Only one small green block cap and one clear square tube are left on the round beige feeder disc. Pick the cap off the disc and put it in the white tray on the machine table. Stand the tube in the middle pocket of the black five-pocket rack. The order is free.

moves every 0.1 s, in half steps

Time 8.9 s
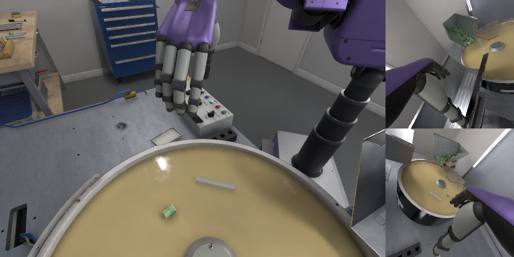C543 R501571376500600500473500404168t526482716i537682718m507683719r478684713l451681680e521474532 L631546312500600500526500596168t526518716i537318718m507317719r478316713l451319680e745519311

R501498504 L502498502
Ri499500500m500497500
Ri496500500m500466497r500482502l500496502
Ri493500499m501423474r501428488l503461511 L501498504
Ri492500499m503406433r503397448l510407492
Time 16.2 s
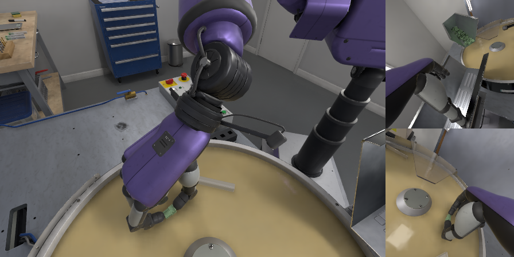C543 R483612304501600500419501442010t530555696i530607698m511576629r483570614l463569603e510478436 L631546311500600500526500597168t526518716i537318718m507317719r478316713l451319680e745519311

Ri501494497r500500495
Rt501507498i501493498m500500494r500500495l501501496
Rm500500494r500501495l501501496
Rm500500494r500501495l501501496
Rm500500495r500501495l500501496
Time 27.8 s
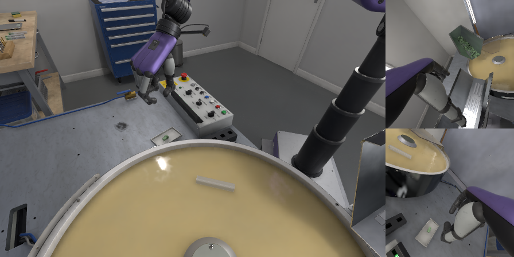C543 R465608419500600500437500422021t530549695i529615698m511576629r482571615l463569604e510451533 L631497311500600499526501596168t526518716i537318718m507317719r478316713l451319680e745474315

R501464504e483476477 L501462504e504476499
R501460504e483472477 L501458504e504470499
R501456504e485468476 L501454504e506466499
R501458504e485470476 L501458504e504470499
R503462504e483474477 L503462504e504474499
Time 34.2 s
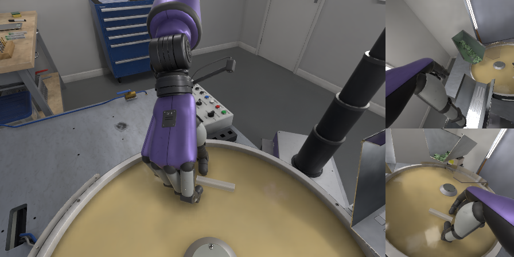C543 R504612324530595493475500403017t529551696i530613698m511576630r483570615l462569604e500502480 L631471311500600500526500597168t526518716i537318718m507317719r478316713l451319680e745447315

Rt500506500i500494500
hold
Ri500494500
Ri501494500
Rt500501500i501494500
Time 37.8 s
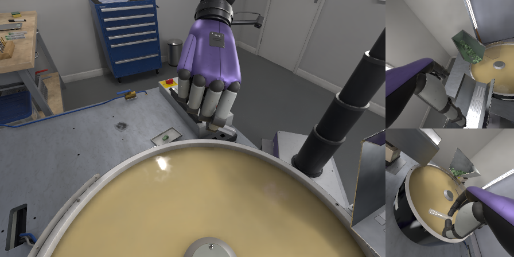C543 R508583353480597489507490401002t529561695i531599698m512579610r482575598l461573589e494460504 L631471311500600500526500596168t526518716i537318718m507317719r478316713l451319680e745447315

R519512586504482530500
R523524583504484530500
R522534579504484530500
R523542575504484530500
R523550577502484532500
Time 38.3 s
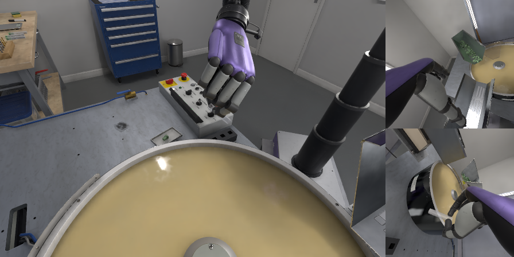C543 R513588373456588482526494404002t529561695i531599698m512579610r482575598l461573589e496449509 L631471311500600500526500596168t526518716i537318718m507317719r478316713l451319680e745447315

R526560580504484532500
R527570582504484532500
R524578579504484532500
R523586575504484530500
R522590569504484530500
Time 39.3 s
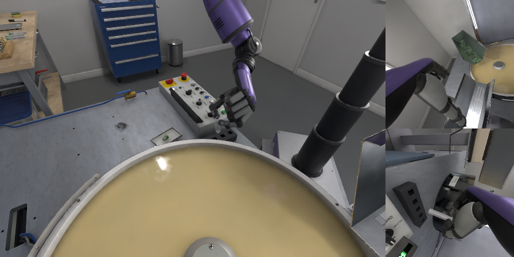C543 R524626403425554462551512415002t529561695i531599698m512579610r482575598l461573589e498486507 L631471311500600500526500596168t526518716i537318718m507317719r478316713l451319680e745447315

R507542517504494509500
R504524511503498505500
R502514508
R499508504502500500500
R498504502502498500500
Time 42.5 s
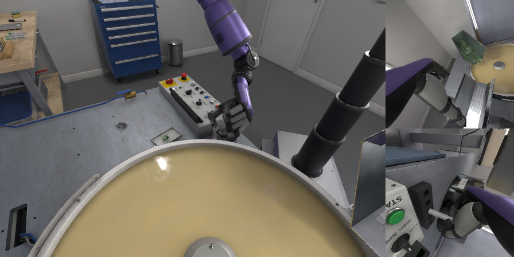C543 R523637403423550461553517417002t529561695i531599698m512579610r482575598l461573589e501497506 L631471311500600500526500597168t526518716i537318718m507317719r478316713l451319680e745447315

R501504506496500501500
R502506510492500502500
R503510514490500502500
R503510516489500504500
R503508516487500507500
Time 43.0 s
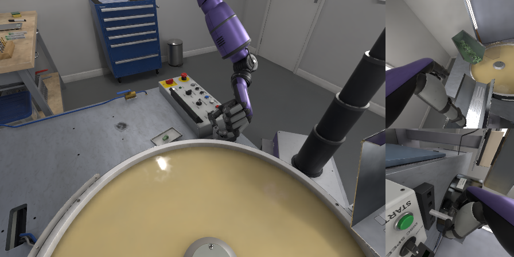C543 R523639405422547458552511416002t529561695i531599698m512579610r482575598l461573589e503501507 L631471311500600500526500596168t526518716i537318718m507317719r478316713l451319680e745447315

R505508515485500505500
R505510515485500505500
R503512514485500507500
R505512513487502507500
R503512514489502506500
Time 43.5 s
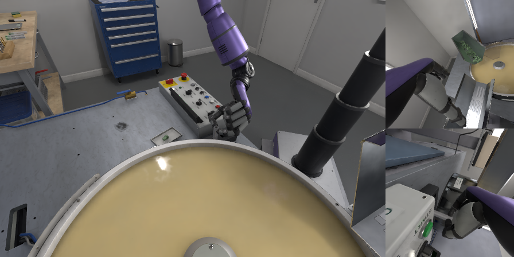C543 R524641407421538452553502415002t529561695i531599698m512579610r482575598l461573589e507510509 L631471311500600500526500596168t526518716i537318718m507317719r478316713l451319680e745447315

R504512511491502506500
R502512508493500504500
R503512505495500503500
R501510504
hold
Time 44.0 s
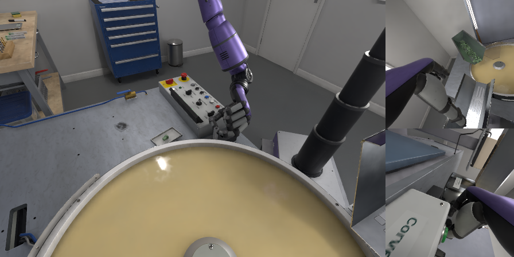C543 R525644409420531449553496415002t529561695i531599698m512579610r482575598l461573589e511517510 L631471311500600500526500596168t526518716i537318718m507317719r478316713l451319680e745447315

R500502502
hold
hold
Rt501503499i501497499
Rt501500500i500499500l500500501
Rt500498500i500501500l500500501
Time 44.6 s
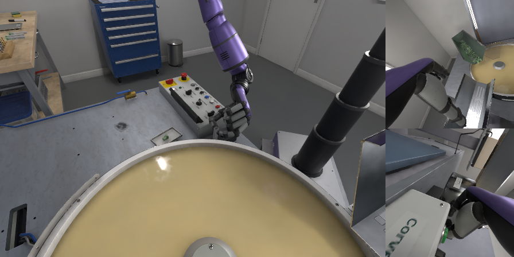C543 R525644409420532449552497415003t529560695i531600698m512579610r482575598l461573589e511517510 L631471311500600500526500597168t526518716i537318718m507317719r478316713l451319680e745447315

Rt500497500i499503500l501500500
Rt500496500i499504500l501500500
Rt500493500i499510499m500499505r500499503l501499503
Rt500491500i498513499m500498512r501497507l502495505
Rt500494501i499510500m500497513r500498505l502497509
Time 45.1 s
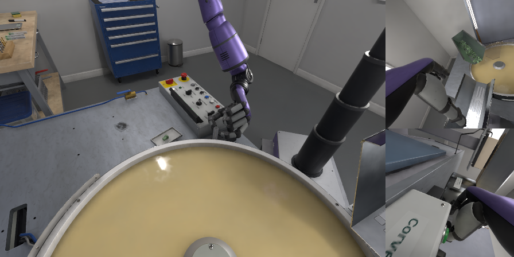C543 R525645409420532449553497415017t529551695i529612697m512577618r483573603l462570593e511517510 L631471311500600500526500597168t526518716i537318718m507317719r478316713l451319680e745447315

Rm499499512r500497510l501499504
Rm499500508l502497505
Rm499501505r500499508l501498505
Rm500500503r500500504
R503492504m500500502r500500504l501500503
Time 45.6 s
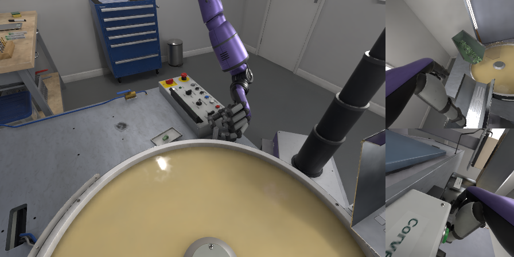C543 R525644409420532449552497415020t529549696i529615698m511576629r482570614l462567602e511517510 L631471311500600500526500597168t526518716i537318718m507317719r478316713l451319680e745447315

R505482505l501501502
R507468507l501501502
R510456508e484474493
R517444513e482468493
R526432517498500500500l500500501
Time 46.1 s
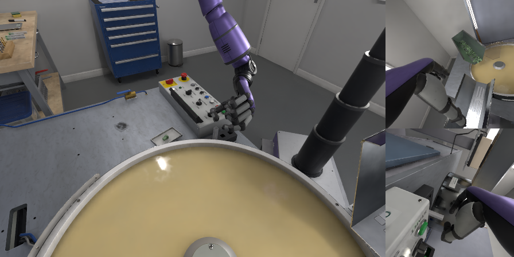C543 R528633411420533450552497415020t529549696i529615698m511576629r483570616l463568604e507510510 L631471311500600500526500597168t526518716i537318718m507317719r478316713l451319680e745447315

R534422526
R541414531
R540416527
R533430522
R524448516
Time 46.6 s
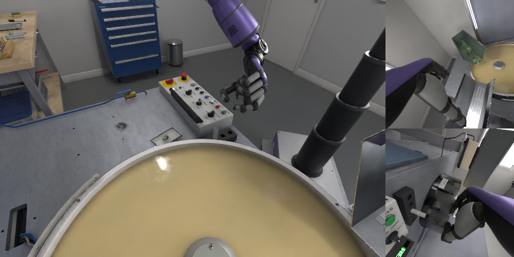C543 R537612417420534450552497415020t529549696i529615698m511576629r483570616l462568604e503497513 L631471311500600500526500597168t526518716i537318718m507317719r478316713l451319680e745447315

R516466511
R510480508
R505490505
hold
hold
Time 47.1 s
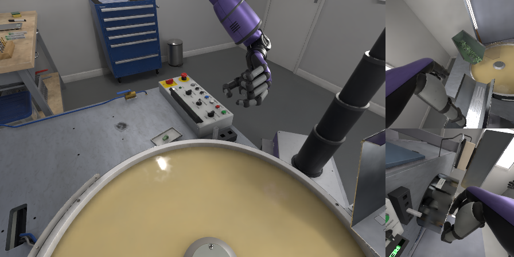C543 R539609419420532449552497415020t529549696i529615698m511576630r483570616l462568604e503495514 L631471311500600500526500597168t526518716i537318718m507317719r478316713l451319680e745447315

hold
hold
hold
hold
hold
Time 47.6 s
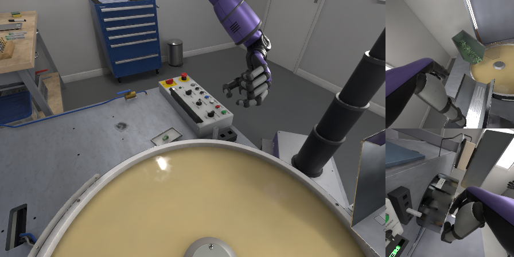C543 R539609419420532449552497415020t529549696i529615698m511576630r483570616l462568604e503495514 L631471311500600500526500597168t526518716i537318718m507317719r478316713l451319680e745447315

hold
hold
hold
hold
hold
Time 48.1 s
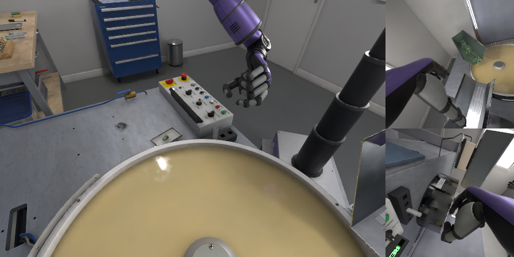C543 R539609419420532449552497415020t529549696i529615698m511576630r483570616l462568604e503495514 L631471311500600500526500597168t526518716i537318718m507317719r478316713l451319680e745447315

done
